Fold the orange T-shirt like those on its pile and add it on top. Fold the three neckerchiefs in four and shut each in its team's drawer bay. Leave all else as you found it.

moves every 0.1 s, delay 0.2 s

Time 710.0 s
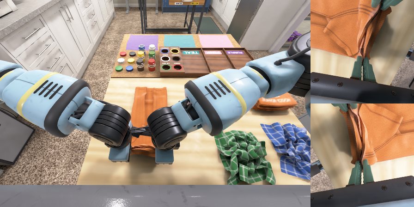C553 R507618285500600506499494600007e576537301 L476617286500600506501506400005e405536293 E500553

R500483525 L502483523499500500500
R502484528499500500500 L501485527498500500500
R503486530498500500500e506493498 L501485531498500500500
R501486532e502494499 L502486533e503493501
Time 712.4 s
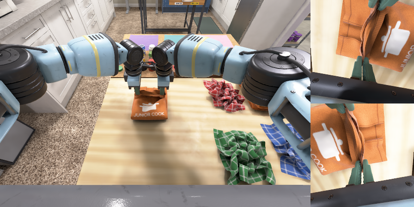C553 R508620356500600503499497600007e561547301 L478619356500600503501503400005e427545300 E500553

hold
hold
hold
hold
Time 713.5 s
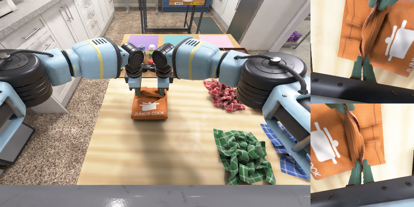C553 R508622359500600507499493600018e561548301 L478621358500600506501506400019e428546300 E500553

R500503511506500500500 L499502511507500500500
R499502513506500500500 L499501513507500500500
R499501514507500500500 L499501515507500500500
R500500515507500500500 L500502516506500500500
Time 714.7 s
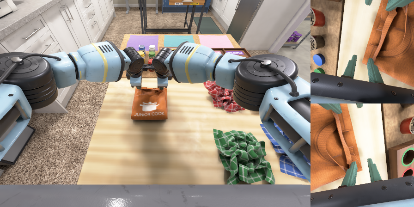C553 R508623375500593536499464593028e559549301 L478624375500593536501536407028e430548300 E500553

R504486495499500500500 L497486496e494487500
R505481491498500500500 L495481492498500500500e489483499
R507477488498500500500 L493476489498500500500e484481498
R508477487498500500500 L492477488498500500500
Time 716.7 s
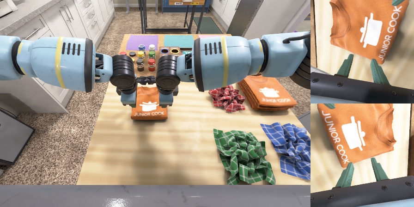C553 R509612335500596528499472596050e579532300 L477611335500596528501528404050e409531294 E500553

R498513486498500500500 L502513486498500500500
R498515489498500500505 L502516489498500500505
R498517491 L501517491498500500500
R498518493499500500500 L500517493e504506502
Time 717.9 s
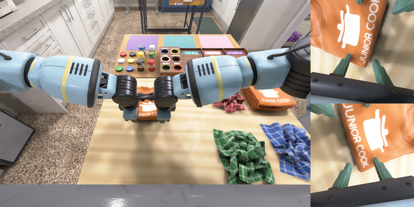C553 R508623326500597523499477597056e578539301 L478623326500597523501523403056e410537296 E500553

R500508500 L500508500
R500505500500500500495 L500505499500500500495
R501505501501500500500 L500503500502500500500
R501505502503500500492 L500503502503500500493
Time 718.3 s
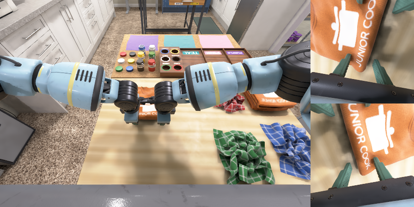C553 R508628326500597523499477597056e577542301 L478628326500597523501523403055e411541296 E500553

R500504505504500500500 L500503504504500500500
R500504508505500500494 L500502505504500500495
R500504509506500500500 L500503507504500500500
R500503507505500500494 L500502507504500499494
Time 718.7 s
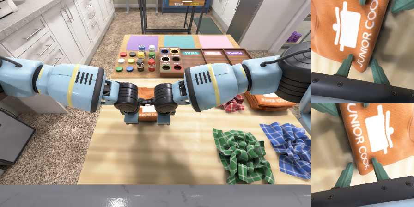C553 R508628326500597525499475597048e577542301 L478628326500596526501526404047e411541297 E500553

R500504509505500500500 L499502508505500499500
R500503507505500500495 L499502506505500500496
R500503508507501500500 L499502507506499500500
R499503506507501501495 L500502506506500500496
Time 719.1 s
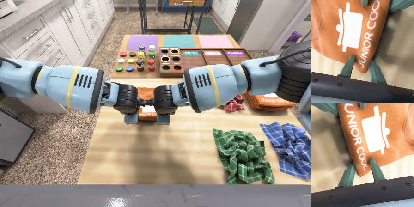C553 R508628328500595532498468595032e576542301 L478628328500595532501532405032e411541296 E500553

R499503507507500501500 L500502506507500500500
R499503505507500500496 L500502506507500500495
R499503506508500500500 L500503505507500500500
R499503505507500501495 L500503504507500500495
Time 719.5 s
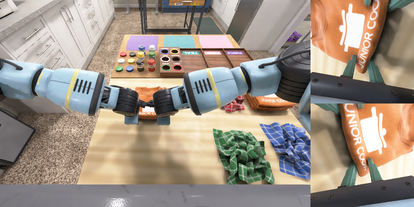C553 R508628329500592540499460592025e576542301 L478628329500592540501540408025e411542296 E500553

R500504506507500501500 L500503504507500500500
R501503504507500500500 L500502503506500500500
R501504504504501500493 L500503504504500500493
hold
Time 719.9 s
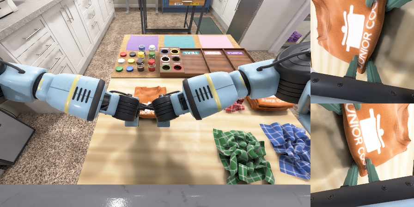C553 R508628330499588548499452588022e576543301 L478628330499588548501548412022e411543296 E500553

R500503502501500500500 L500501502501500499497
hold
L500501500500500500500
hold
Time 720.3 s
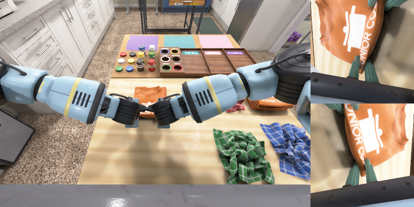C553 R508628330500586551499449586015e576543301 L478628331500586552501552414014e411544296 E500553

R500503502500500500493 L500501501499500500495
hold
hold
hold
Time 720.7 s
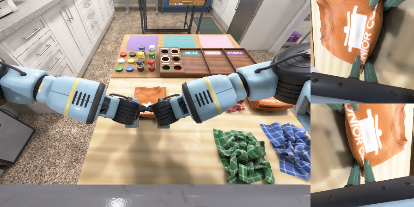C553 R508628330500586551499449586010e576543301 L478628331500586551501551414011e411543296 E500553

R501502500
L499502500
R501502500499500500495 L499502500500500500495
R501502500499500500495
L500502500499500501495
L500502499499500501495
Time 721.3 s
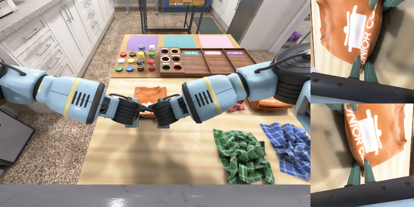C553 R508628330499586552499448586009e576543301 L478628331500586552501552414009e411543296 E500553

L499502499
hold
hold
R501496501502500500500 L499495501502499500500
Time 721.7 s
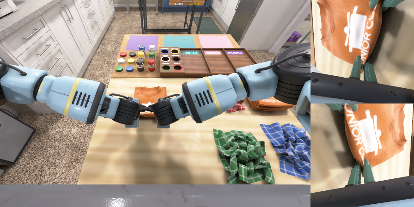C553 R508628330499586552499448586009e576543301 L478628331500586552500552414009e411543296 E500553

R502488503505500500500 L499487503505499500500
R501482505507500500500 L500482505507500500500
R500480506507500499500 L501480506508500500500
R500478506507500499500 L500478506508500500500
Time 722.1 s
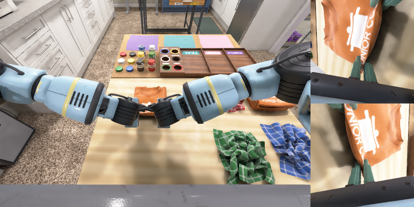C553 R508624331499583556499444583008e576541301 L478624331500583556501556417008e410542295 E500553

R500478507507500500500 L499477506507500500500
R500475508507500500500 L500474508507500500500
R501472509508501500500 L501472510507500500500
R503469510507500500500 L503469512507500500500
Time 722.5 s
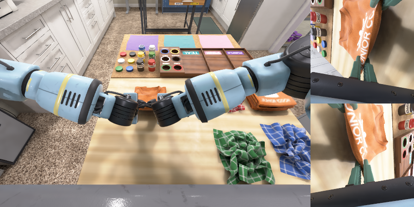C553 R508615334499577564499436577008e577536301 L478614334500576564501564424008e409537295 E500553

R505468512507500500500e507480497 L505468513507500500500e504483500
R507466514507500500500e507479496 L507467513507500500500e505481500
R508466514507500500500e509481494 L507466513507500500500e505483500
R507466516508500500500 L507465515508500500500
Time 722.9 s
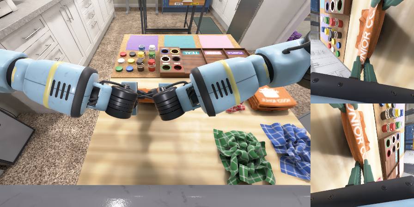C553 R510599338499569572499428569008e580527298 L479599338500570572501572430008e409528294 E500553

R507474513506500499500 L506474513507500501500
R507473513505500500500 L508473513506500500500
R507474512504500500500 L510474512504500500500
R507475511503500500500 L510476512503500500500
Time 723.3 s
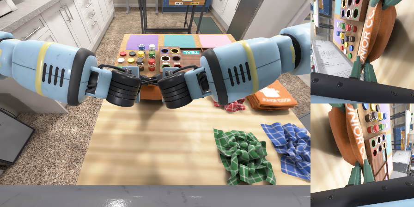C553 R513586345499562579499421562008e584521296 L482586345499561579500579439008e412524294 E500553

R508477511503500500500e508487493 L510478512503500500500e509488499
R510479511503500500500 L510479512503500500500e510488499
R512481511503500500500 L510479512503500500500
R513480512503500500500 L512479512503500500500
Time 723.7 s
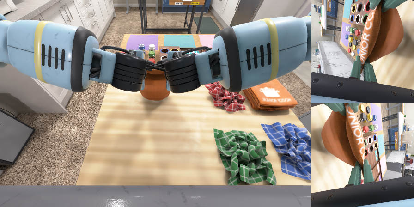C553 R516575349499558581499419558008e588515293 L487575350499558581500581442008e415518293 E500553

R514482512503501500500 L513482512503500500500
R514483510503500500500 L513483512504500500500
R512484509503500500500 L513485510
R508490505 L508491506502500500500
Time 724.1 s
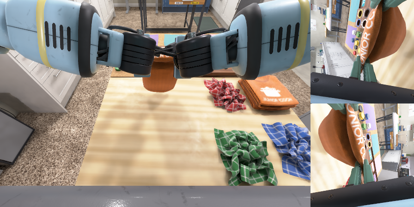C553 R522566354500554584500416554008e594512290 L492566355499555584500584445008e420515294 E500553

hold
hold
hold
R500500500
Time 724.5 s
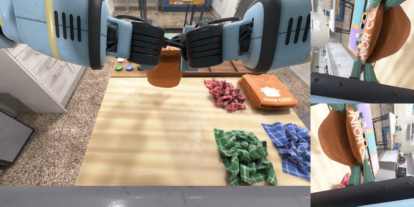C553 R525563356499553585500415553008e596512289 L495563357499553585500585447008e422515294 E500553

hold
hold
hold
hold
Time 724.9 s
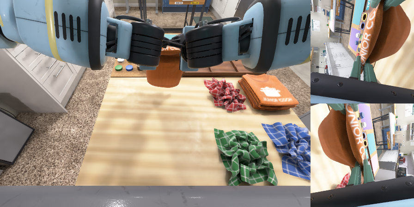C553 R524563356499553585500415553008e596512289 L495563357499553585500585447008e422515294 E500553

hold
hold
hold
hold
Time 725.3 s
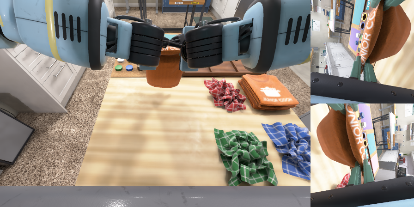C553 R524563356500553585500415553008e596512289 L495563357499553585500585447008e422515294 E500553

hold
hold
hold
hold
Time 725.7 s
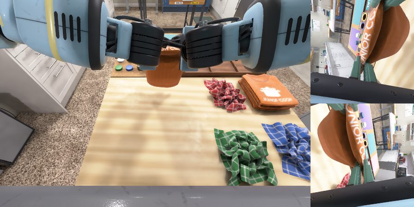C553 R524563356500553585500415553008e596512289 L495563357499553585500585447008e422515294 E500553

hold
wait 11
B500499500
B500496500
B500493500
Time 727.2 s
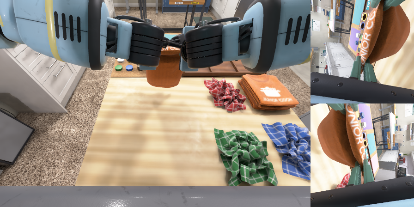C553 R525563356500553585500415553008e596512289 L495563357499553585500585447008e422515294 E500553

B500489500
B500486500
B500482500
B500479500
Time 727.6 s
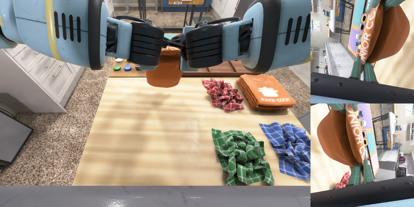C553 R525563356500553585500415553008e596512289 L495563357499553585500585447008e422515294 E500553

B500477500
B500475500
B499472499
B499469499
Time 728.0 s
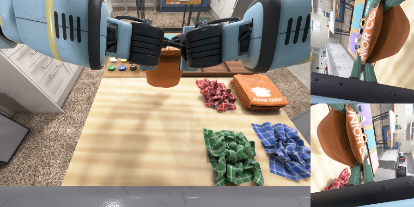C553 R525563356500553585500415553008e596512289 L495563357499553585500585447008e422515294 E500553

R501500500 B500467500
B500466500
B500465500
B500463500
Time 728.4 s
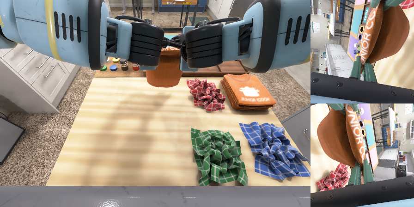C553 R524563357500553585500415553008e594512289 L495563357499553585500585447008e420515294 E500553

B500462500
B500462500
B500461499
B500461499
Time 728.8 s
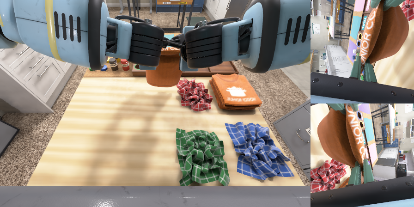C553 R524563356499553585500415553008e593512289 L495563357499553585500585447008e420515294 E500553

B499462500
B499463500
B500464500
B500465500
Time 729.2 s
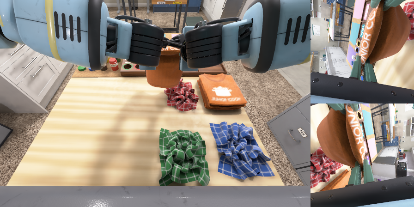C553 R524563356499553585500415553008e596512289 L495563357499553585500585447008e422515294 E500553

B500466500
B500468500
B500470500
B500473499
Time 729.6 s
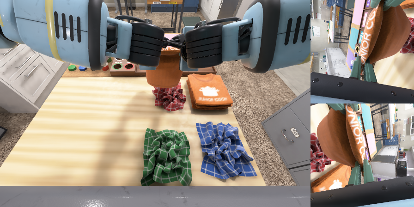C553 R524563356499553585500415553008e595512289 L495563357499553585500585447008e422515294 E500553

B500475499
B500478500
B500481500
B500484500
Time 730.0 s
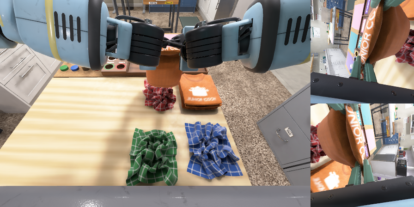C553 R524563356499553585500415553008e595512289 L495563357499553585500585447008e422515294 E500553

B500487500
B500490500
B499494500
B499497500
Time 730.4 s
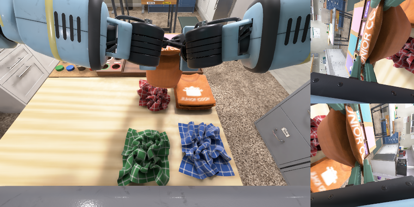C553 R524563356499553585500415553008e595512289 L495563357499553585500585447008e422515294 E500553

hold
B501499500
B501498500
B500497500
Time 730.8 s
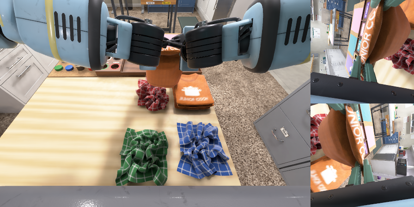C553 R524563357499553585500415553008e596512289 L495563357499553585500585447008e422515294 E500553

B500496500
L500499499 B500495500
B500494500
B500494500
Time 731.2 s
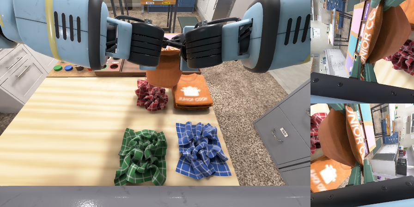C553 R524563357500553585500415553008e595512289 L495563357499553585500585447008e422515294 E500553

B500493500
B500492500
B500491500
B500491500
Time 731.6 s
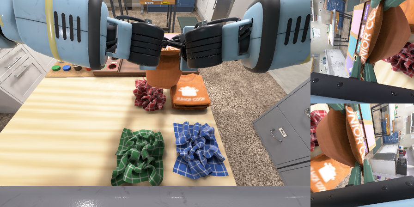C553 R524563356500553585500415553008e595512289 L495563357499553585500585447008e422515294 E500553

B500491500
B499490500
B499490500
B500490500
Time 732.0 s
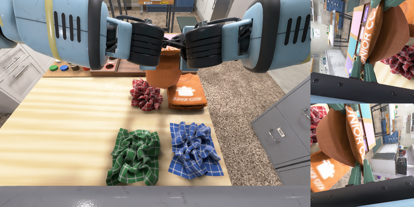C553 R524563356500553585500415553008e596512289 L495563357499553585500585447008e422515294 E500553

B500490500
B500489500
B500489500
B500489500
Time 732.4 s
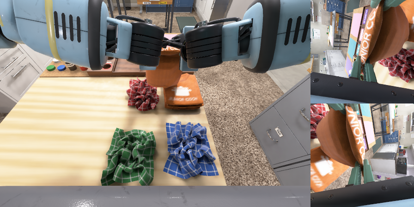C553 R524563356500553585500415553008e596512289 L495563357499553585500585447008e422515294 E500553

B500490499
B500490500
B500490500
B500490500
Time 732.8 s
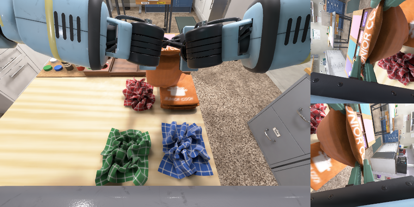C553 R524563356499553585500415553008e596512289 L495563357499553585500585447008e422515294 E500553

B500491500
B500492500
B500492500
B500493500
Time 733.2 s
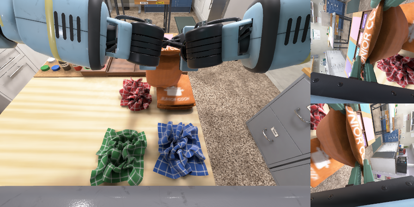C553 R524563356499553585500415553008e596512289 L495563357499553585500585447008e422515294 E500553

B500494500
B500494500
B500495500
B500496500
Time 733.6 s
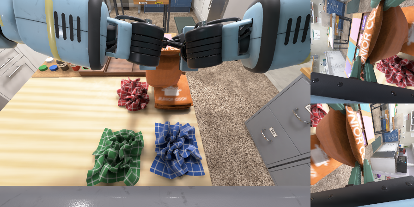C553 R524563356499553585500415553008e595512289 L495563357499553585500585447008e422515294 E500553

B500497500
B500498500
hold
hold
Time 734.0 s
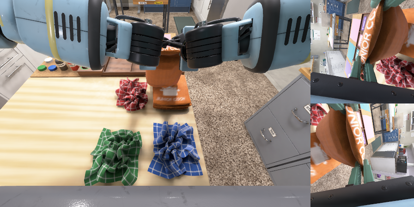C553 R524563356499553585500415553008e596512289 L495563357499553585500585447008e422515294 E500553

hold
hold
hold
hold
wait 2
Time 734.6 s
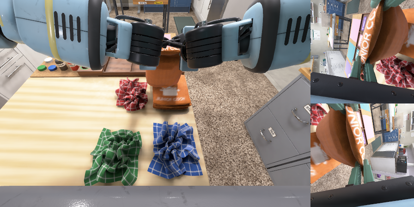C553 R524563356500553585500415553008e596512289 L495563357499553585500585447008e422515294 E500553

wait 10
R504493508 L503494508
R507487517 L506488516
R508486521 L509487519
R507489521500499500500 L509490519
R506492522 L508493519
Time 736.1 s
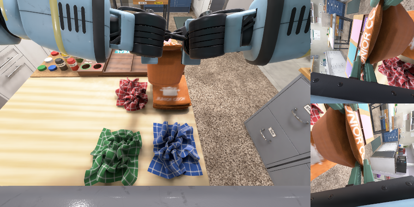C553 R527559362500553585500415553008e597511288 L497559363499553585500585447008e425514294 E500553

R506496524 L507495521
R507500528e495503504 L507498525
R508503531e493504505 L507500529
R507505531 L507503532
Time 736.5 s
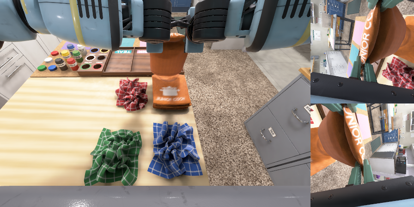C553 R529557373499553585499415553008e596513290 L500557373499553585500585447008e431516296 E500553

R506507529 L506506532
R506507524 L504507526e517510503
R504508517 L503508517
R503510507 L501510506
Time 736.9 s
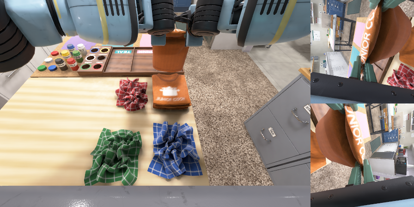C553 R532560386499553585499415553008e592516292 L502559386499553585500585447008e439521297 E500553

R502512499 L500513498500499500500
R501518493e504505500 L500519494
R500523490e504506500 L501524491
R500525488 L500526488
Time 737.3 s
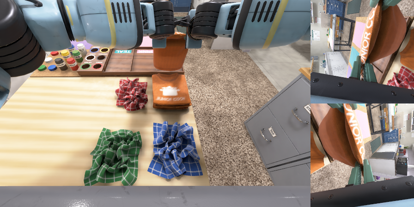C553 R533564387499553585499415553008e592519293 L503563387498553585501585447008e440523298 E500553

R500526485 L500526485
R500524484 L500525484
R500524485 L499526484e495508501
R499523485 L498524485500500500500e496507501
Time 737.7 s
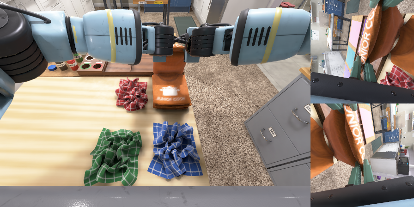C553 R533575381499553585499415553008e594522293 L503575381498553585501585447008e438527299 E500553

R499524484499500500500 L499524485499500500500e496509501
R500525483 L499523483e496509501
R501524481499500500500 L499522482499500500500e497507501
R501522480499500500500 L499521481
